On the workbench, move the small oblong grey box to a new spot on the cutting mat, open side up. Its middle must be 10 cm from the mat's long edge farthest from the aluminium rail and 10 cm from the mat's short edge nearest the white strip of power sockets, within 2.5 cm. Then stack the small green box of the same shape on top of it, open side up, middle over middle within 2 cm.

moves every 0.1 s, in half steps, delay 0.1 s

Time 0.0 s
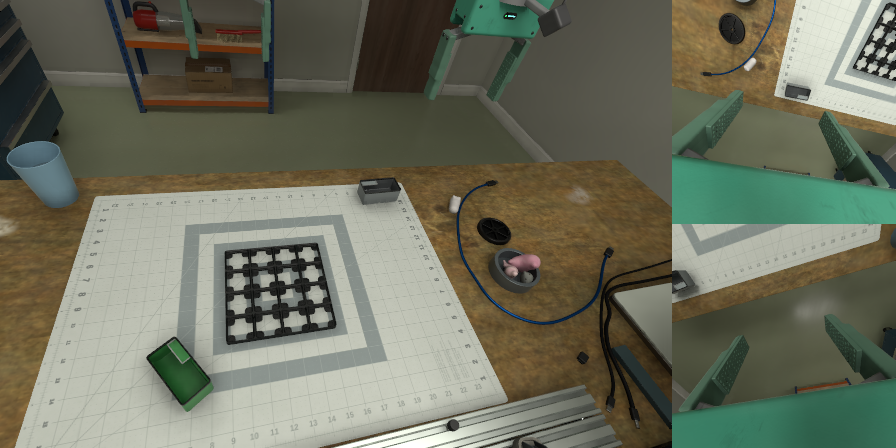C548 R463567400500600500402500479104e497537482 L558560377500600500402500479104e592532458

hold
B499499503
B498496509
B496492519
B493487529
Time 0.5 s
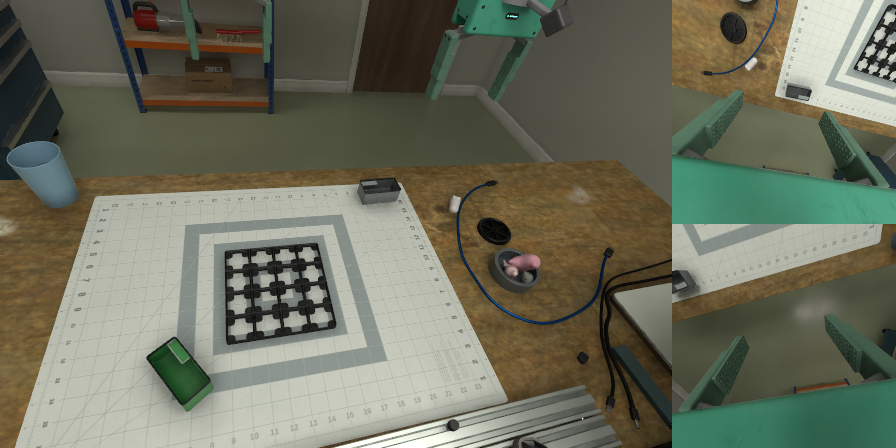C548 R464567399500600500403500477104e497537482 L559560378500600500403500477104e592532458

B491483539
B489480546
B488477554
B486474561
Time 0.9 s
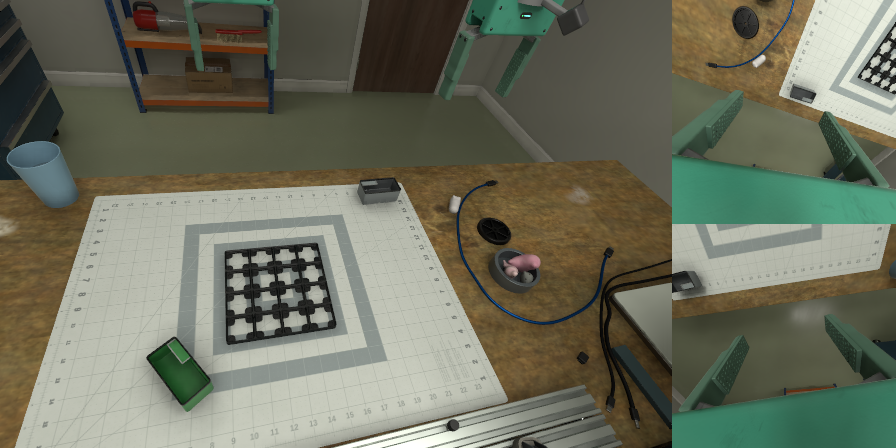C548 R468567391500600500406500466104e491537477 L565560381500600500406500466104e588532464

B485470568
B484468574
B483466578
B483465580
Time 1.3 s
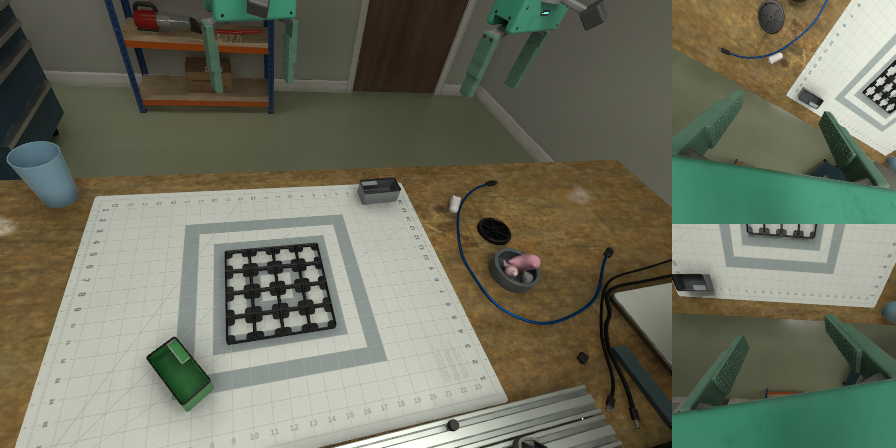C548 R477567378500600500415500447104e483537468 L574560388500600500415500447104e580532474

B482464583
B482464583
B482463583
B483464582
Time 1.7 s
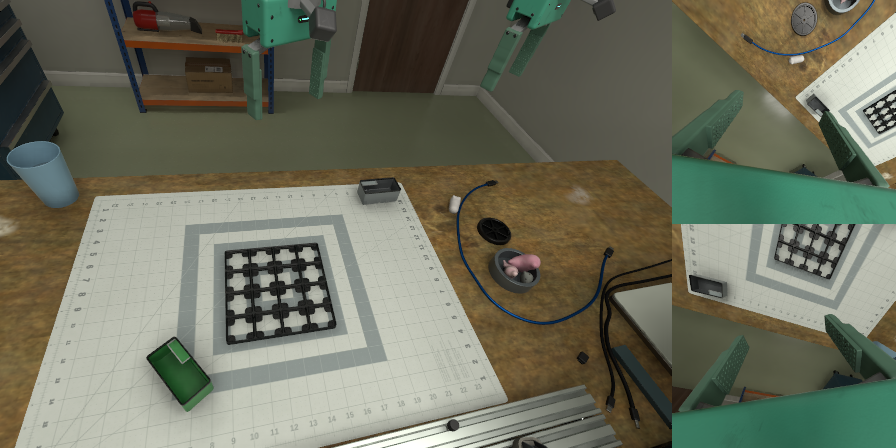C548 R492567366500600500430500428104e475537455 L583560400500600500430500428104e569532484

B484466578
B484468574
B485470569
B486472563
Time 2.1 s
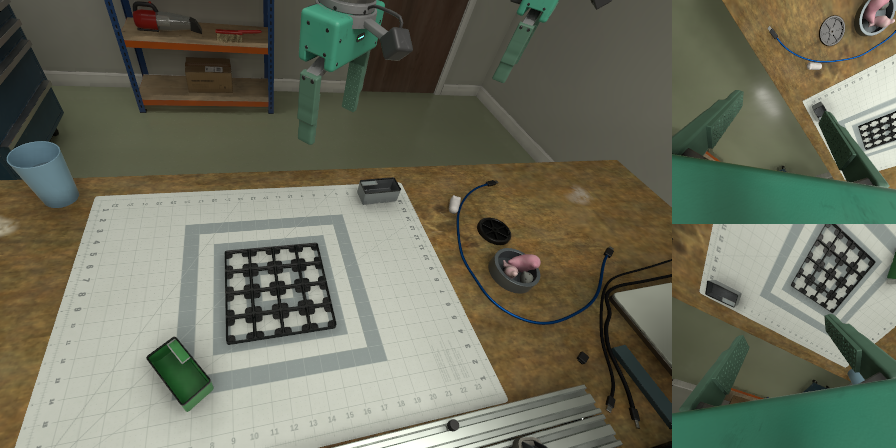C548 R507567358500600500448500414104e471537440 L589560411500600500448500414104e555532491

B487475556
B489479548
B491483541
B493487532
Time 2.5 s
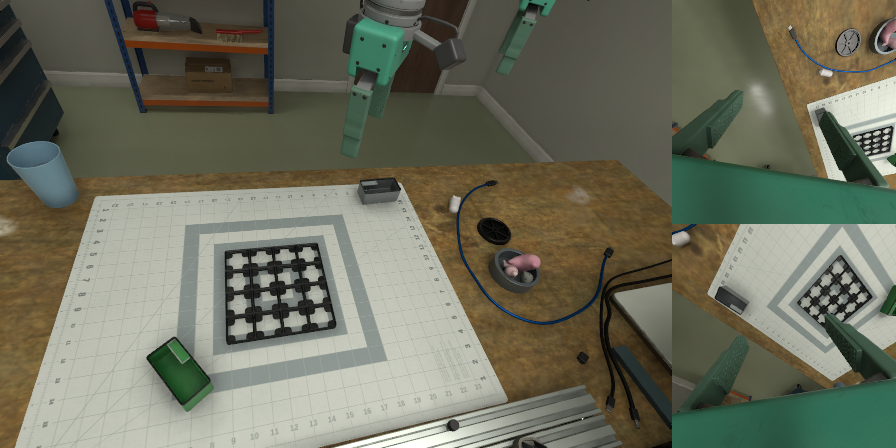C548 R519567354500600500463500407104e470537429 L591560420500600500463500407104e544532493

B495491522
B497495513
hold
hold
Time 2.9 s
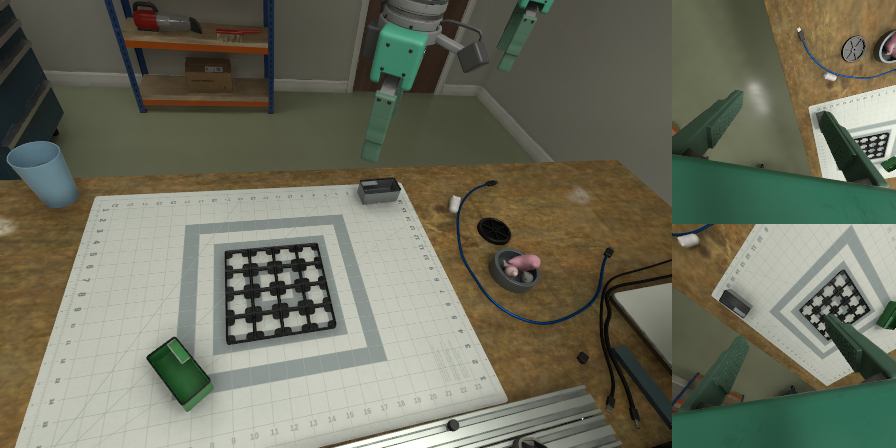C548 R524567354500600500468500405104e471537425 L592560423500600500468500405104e540532494

hold
hold
R508518518500492500466e492502512
R518536538500484500500e482506524
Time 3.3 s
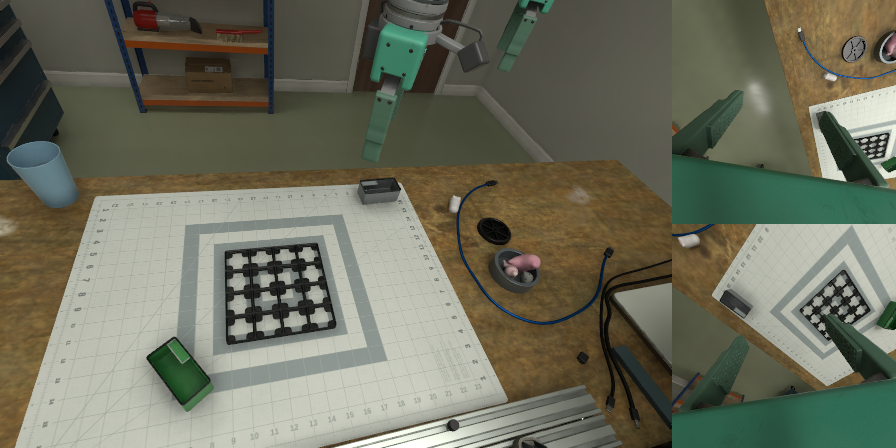C548 R524567354500600500468500405104e471537425 L592560423500600500468500405104e540532494

R528558560500476500500
R532570568500472500500
R534578574500468500500
R534582574500468500500
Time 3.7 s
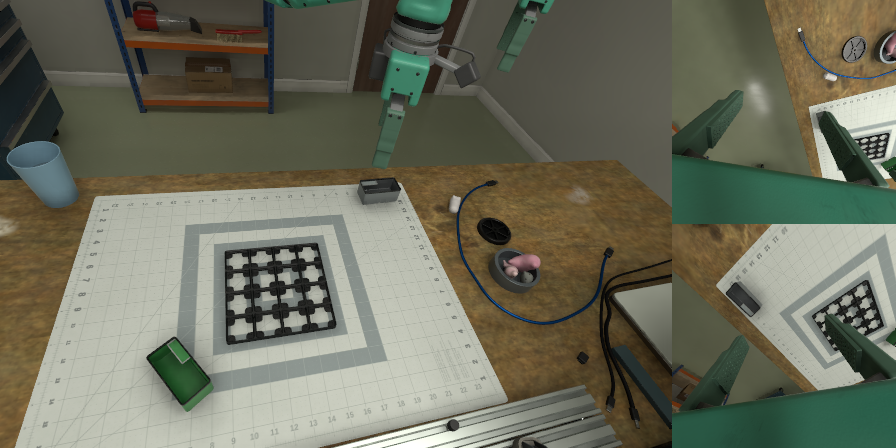C548 R529579365500600500484500401104e466540430 L592560423500600500468500405104e540532494

R532584570500468498500
R532588566502468498500
R528590560502468498500
R526592554500468500500
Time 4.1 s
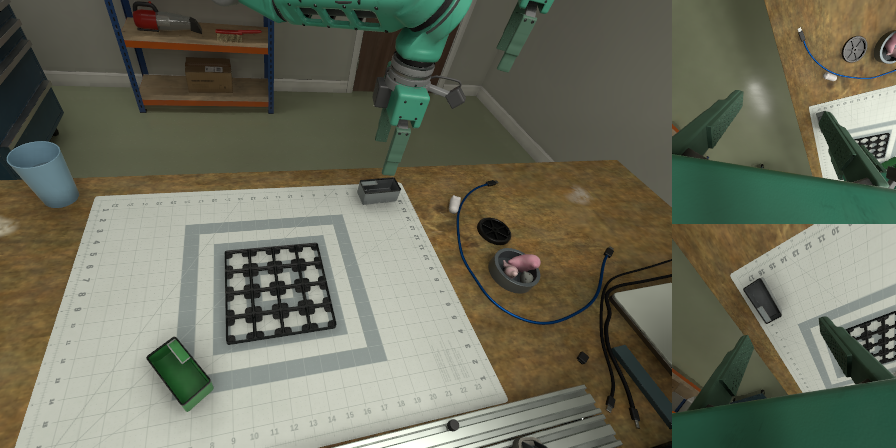C548 R535595379500600500506500400084e460544434 L592560424500600500468500405104e540532494

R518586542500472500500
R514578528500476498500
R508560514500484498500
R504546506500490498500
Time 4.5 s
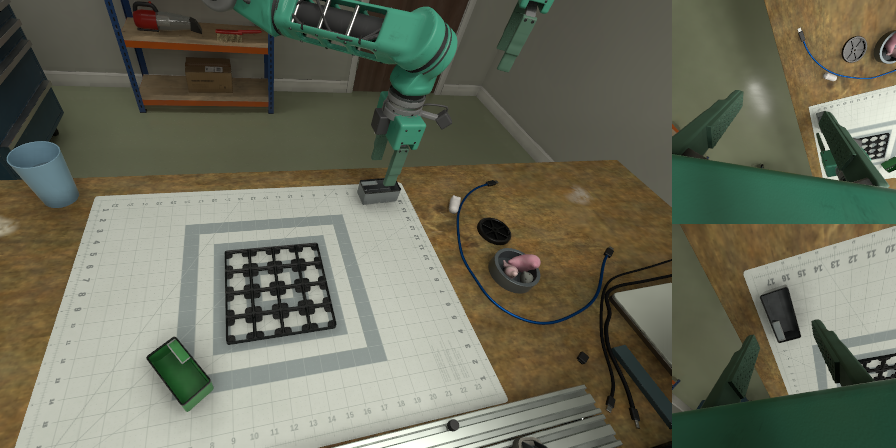C548 R539611386500600500524500403070e457546434 L592560424500600500468500405104e540532494

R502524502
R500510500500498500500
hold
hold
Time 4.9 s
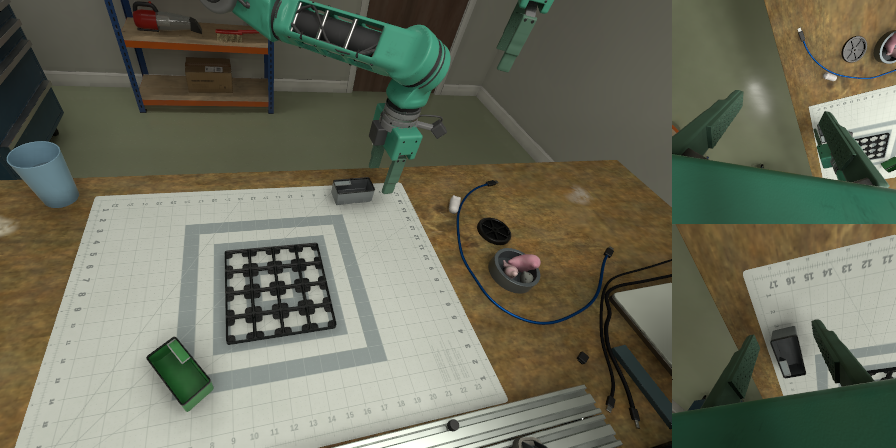C548 R539616387500600500527500404070e457547434 L592560424500600500468500405104e540532494

hold
hold
R478496496
R456494492
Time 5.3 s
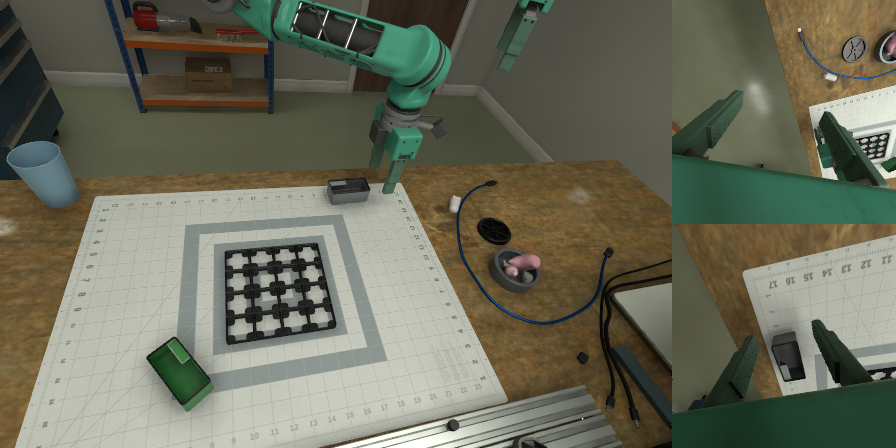C548 R539616387500600500527500404070e457547434 L592560424500600500468500405104e540532494

R440496488
R442498488
R452502488
R464506492
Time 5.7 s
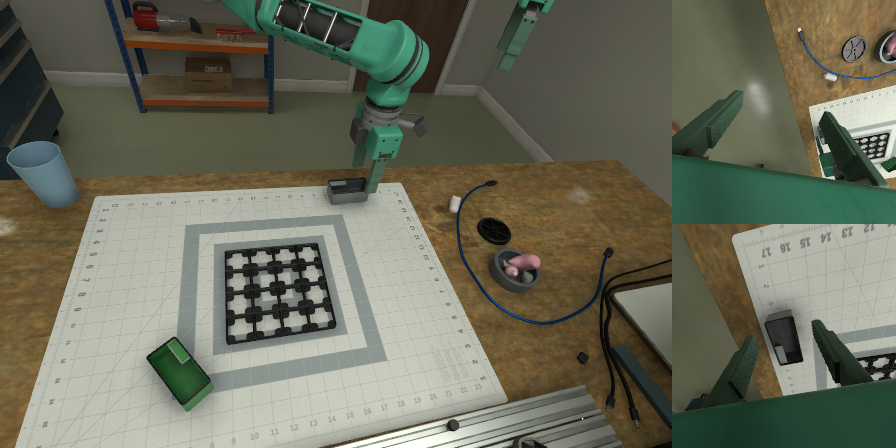C548 R528615384500600500527500404070e452545439 L592560423500600500468500405104e540532494

hold
R494502498
hold
hold
hold
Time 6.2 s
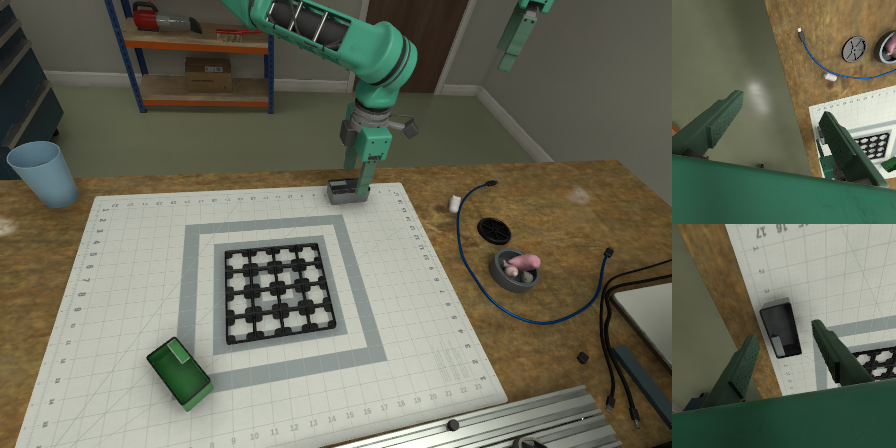C548 R525616383500600500527500404070e450544442 L592560423500600500468500405104e540532494

R496520500500500500490
R492540500500500500480
R490550500
R494542500
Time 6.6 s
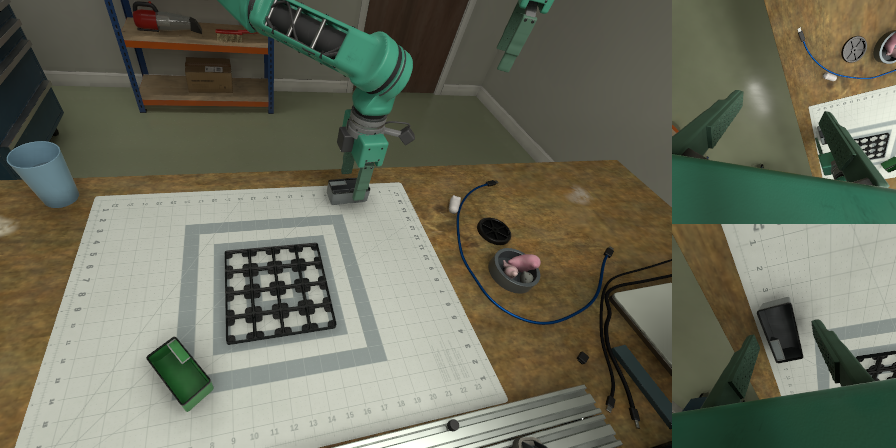C548 R524620383500600500527500404070e450545442 L592560424500600500468500405104e540532494

R498524498
hold
hold
R502498500500500500486
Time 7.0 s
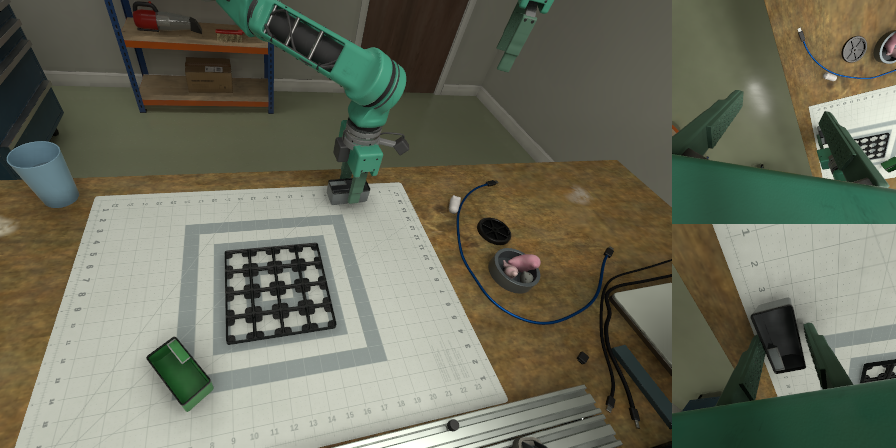C548 R523625383500600500527500404050e451545442 L592560424500600500468500405104e540532494

hold
hold
R500500500
R500498500
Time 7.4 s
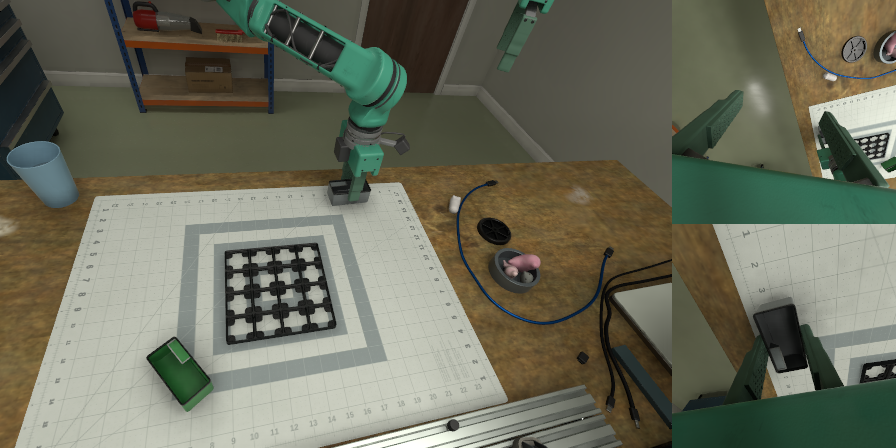C548 R523625383500600500527500404041e451545442 L592560424500600500468500405104e540532494

R500482500500500500495
R500462500
R500448500
R498448502
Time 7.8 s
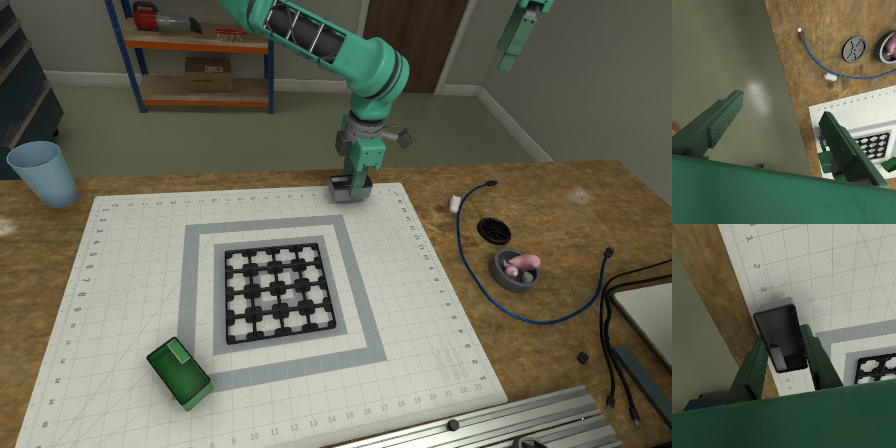C548 R523620383500600500527500404041e450545442 L592560423500600500468500405104e540532494

R500464500
hold
hold
hold
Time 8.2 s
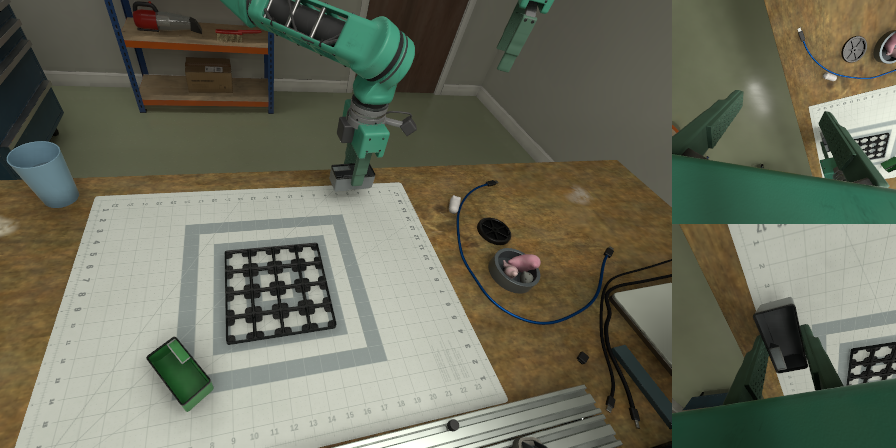C548 R523614383500600500527500404040e450544443 L592560424500600500468500405104e540532494

R474500490500508500500
R448500480500516500500
R418500473500524500500
R402500467500530500500
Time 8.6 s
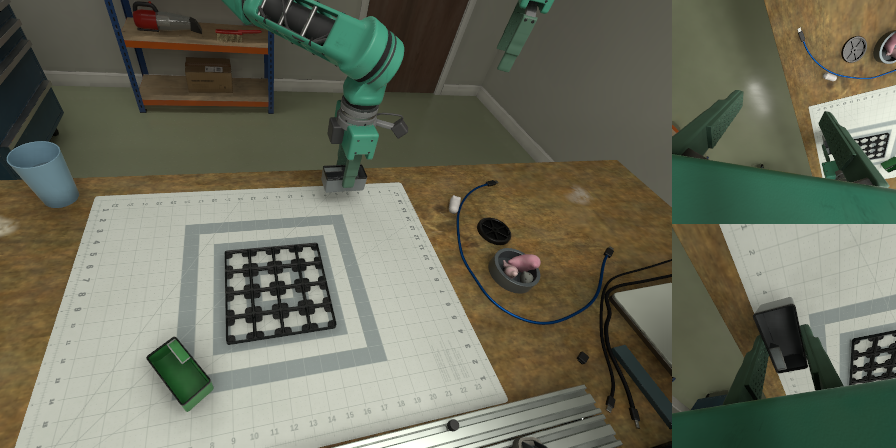C548 R517614381500600500520500402040e449543445 L592560424500600500468500405104e540532494

R392500463500532500500
R392502463500534500500
R390502463500534502500
R390500463500534502500
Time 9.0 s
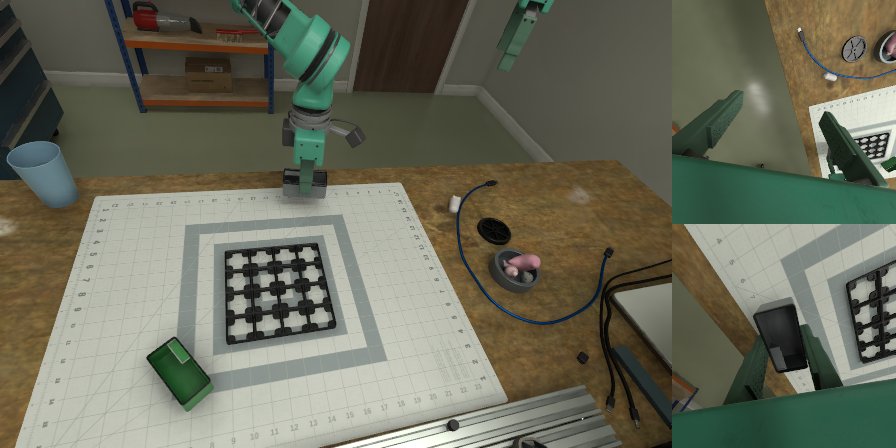C548 R497614374501600501499501400040e453541456 L592560424500600500468500405104e540532494

R390500461498532502500
R390500461498534502500
R390500461500534502500
R390500461500534502500
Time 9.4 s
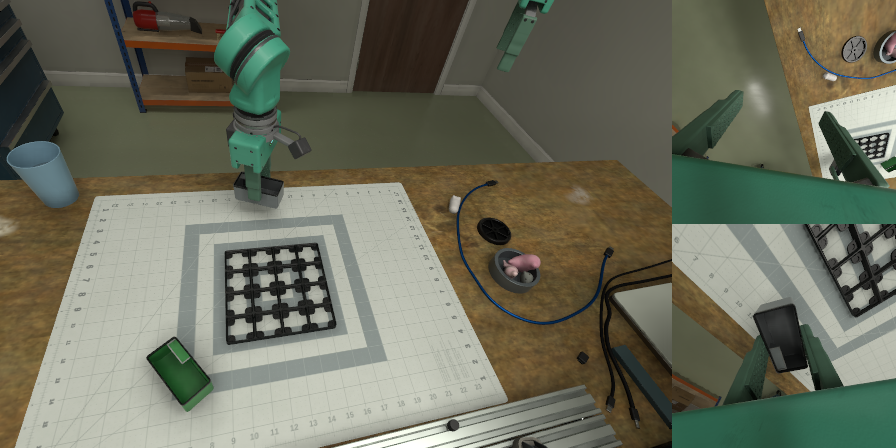C548 R476614366501600500477500403040e465541460 L592560424500600500468500405104e540532494

R390500459500534502500
R388500461500534502500
R390500459500534502500
R390504461500534502500
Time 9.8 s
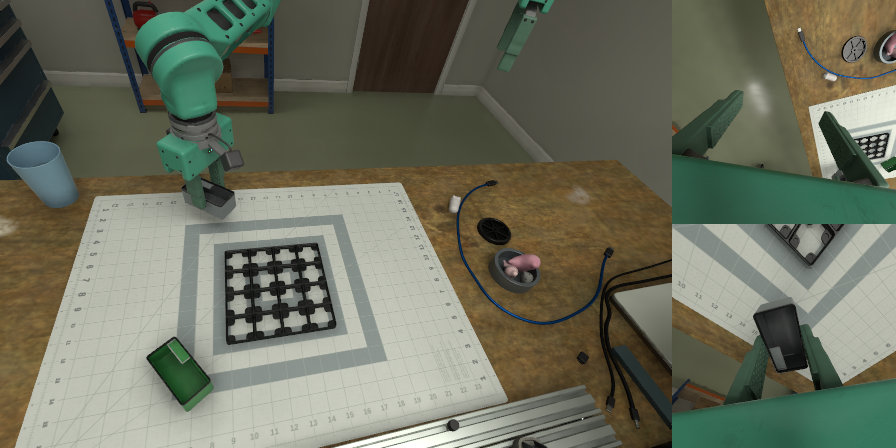C548 R455614358501600500456501410041e474544452 L592560424500600500468500405104e540532494

R396512461500532502500
R404520465500530502500
R424532472500524502500
R446542482500520502500
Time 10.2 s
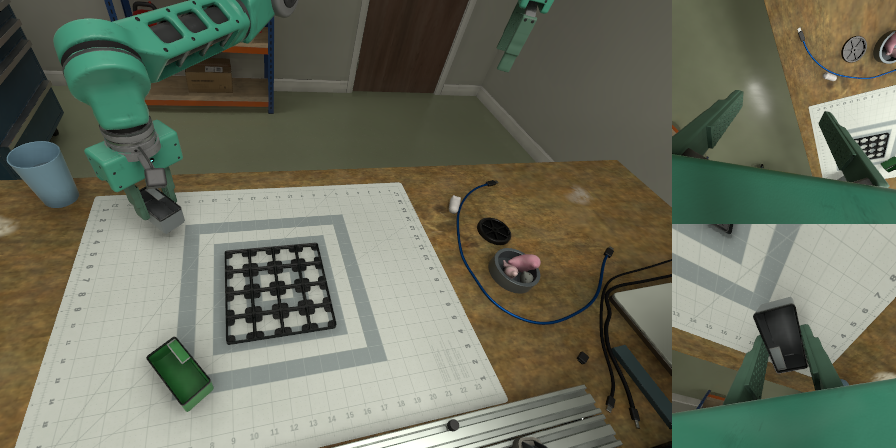C548 R436617351501600500438501422040e474547439 L592560423500600500468500405104e540532494

R472542490
R490534496500504500521
R498518498
hold
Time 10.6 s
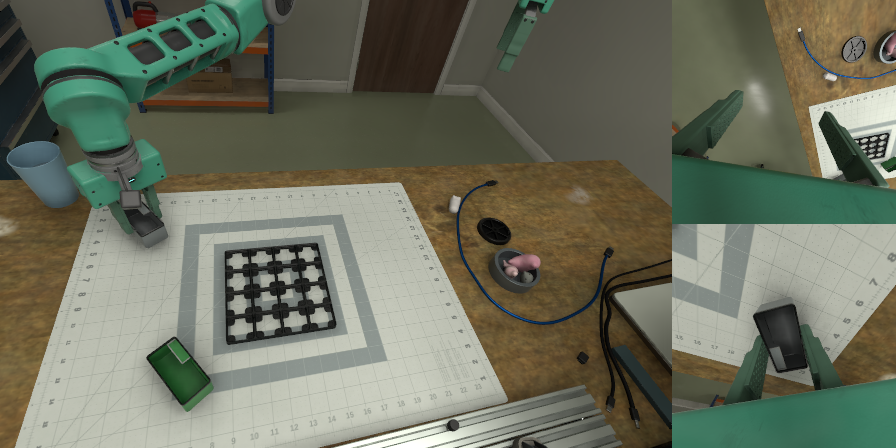C548 R430624349501600500433501426040e472549433 L592560424500600500468500405104e540532494

R502502500
hold
hold
hold
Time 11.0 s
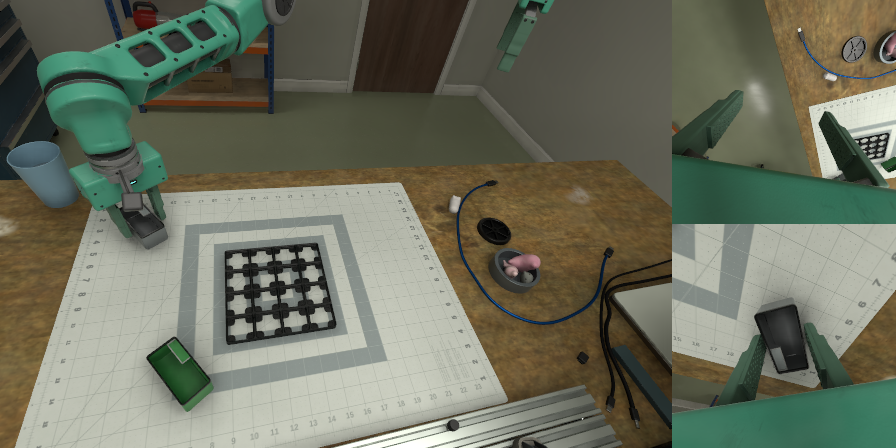C548 R431625349501600500433501426055e472549433 L592560424500600500468500405104e540532494

hold
hold
hold
R500470500500500500508
R502442494
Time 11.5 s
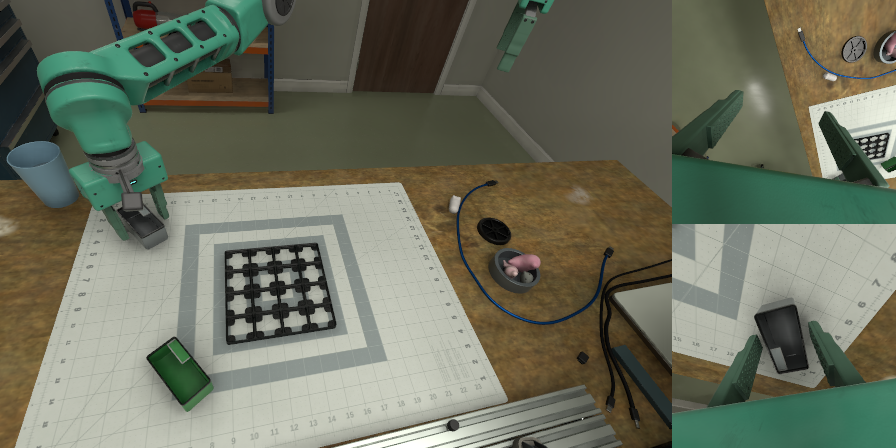C548 R431625349501600500433501426062e472549433 L592560423500600500468500405104e540532494

R512422474
R526426452
R538446426
R545472408
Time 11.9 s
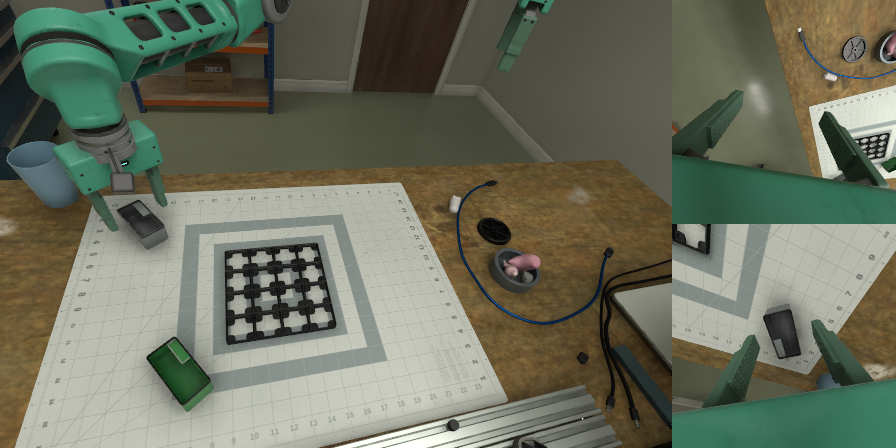C548 R434611343500600500433500426070e471548431 L592560424500600500468500405104e540532494

R551492402
R551496400
R551498402
R551500400
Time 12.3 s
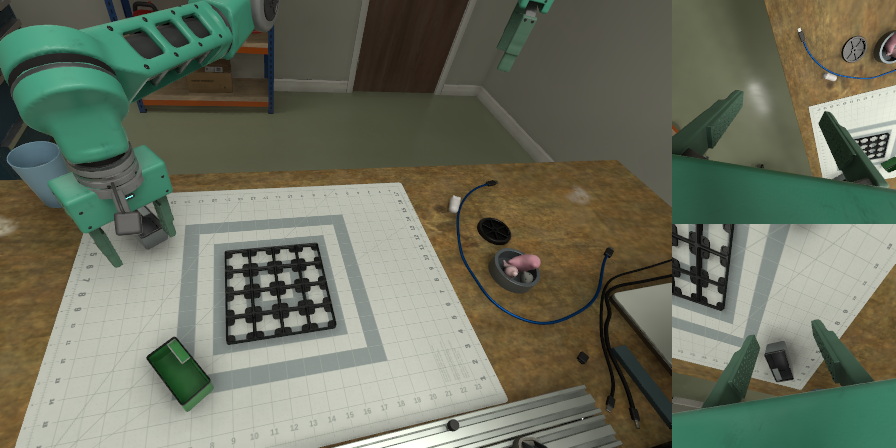C548 R444609325500600501433501426070e467548418 L592560424500600500468500405104e540532494

R553500400
R551500400
R549502402
R547508406
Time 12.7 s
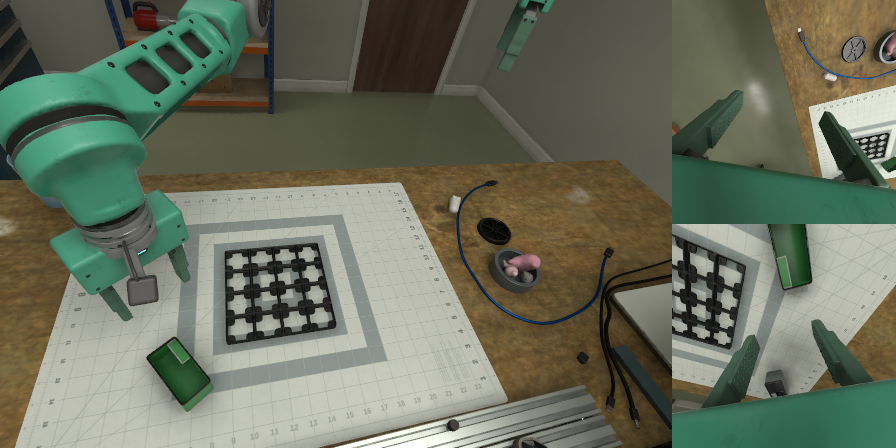C548 R454609306500600501433501426070e466545401 L592560424500600500468500405104e540532494

R543516418
R534524434
R522532458
R510532478
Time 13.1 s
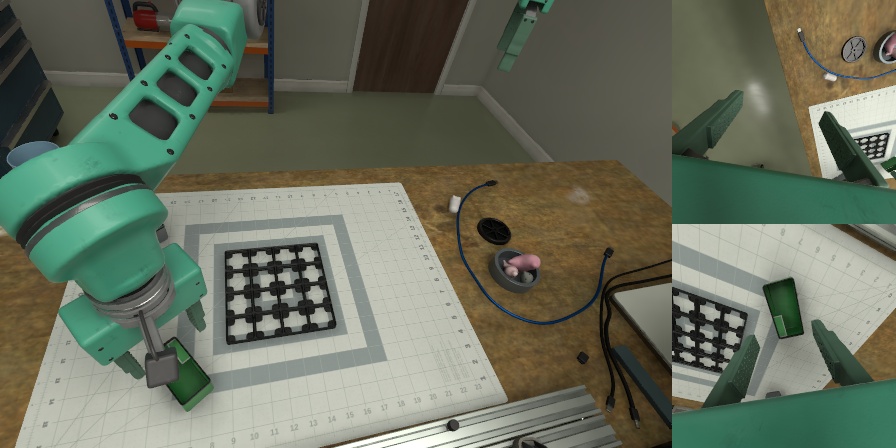C548 R462612291500600501433501426070e467539385 L592560423500600500468500405104e540532494

R504524492
hold
hold
R498500500
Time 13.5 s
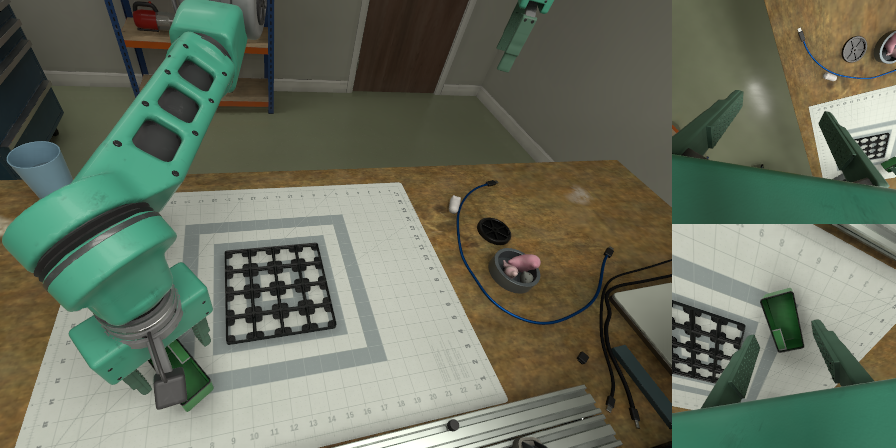C548 R463616289501600500433501426070e467538382 L592560424500600500468500405104e540532494

hold
hold
R502520496500500502490
R504540490500500502480
